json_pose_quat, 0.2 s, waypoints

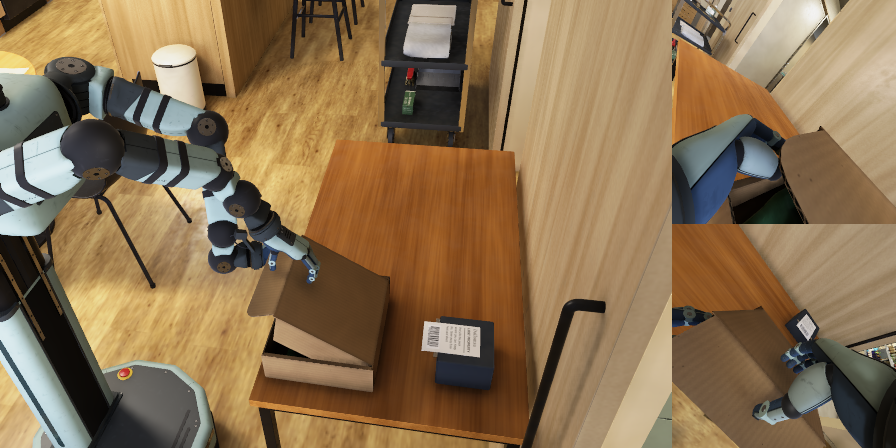R 586 12 990, -11 0 -99, 99 5 -11, 66, tips 12 0 104, 18 78 105, 3 78 105, -10 79 102. L 599 130 928, 96 -30 1, -30 -95 10, 0, tips 13 -30 105, 18 -41 105, 6 -43 105, -11 -44 102. Base. Camera 878 -841 1869, -17 74 -65, 98 19 -4
{"right": {"position": [0.586, 0.012, 0.990], "rotation": [0.040, -0.687, -0.725, 0.040], "gripper": 0.066, "thumb": [0.012, 0.000, 0.104], "index": [0.018, 0.078, 0.105], "middle": [0.003, 0.078, 0.105], "ring": [-0.010, 0.079, 0.102]}, "left": {"position": [0.599, 0.130, 0.928], "rotation": [0.142, 0.698, -0.069, 0.698], "gripper": 0.000, "thumb": [0.013, -0.030, 0.105], "index": [0.018, -0.041, 0.105], "middle": [0.006, -0.043, 0.105], "ring": [-0.011, -0.044, 0.102]}, "base": [0.000, 0.000, 0.000]}

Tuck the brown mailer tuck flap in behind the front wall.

{"right": {"position": [0.585, 0.011, 0.989], "rotation": [0.034, -0.694, -0.719, 0.039], "middle": [0.003, 0.079, 0.105], "ring": [-0.010, 0.078, 0.102]}, "left": {"rotation": [0.144, 0.699, -0.069, 0.697], "thumb": [0.013, -0.031, 0.105], "index": [0.018, -0.040, 0.105], "middle": [0.006, -0.042, 0.105], "ring": [-0.011, -0.043, 0.102]}}
